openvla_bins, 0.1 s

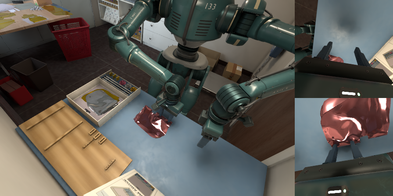R 88 89 687, -8 66 74, -76 -52 38, 40. L 208 141 531, -8 68 73, -46 63 -63, 70. Base. Camera 1371, 8 -67 -74

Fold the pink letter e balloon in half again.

127 131 129 128 129 129 93 128 128 128 128 128 128 163 128 128 128
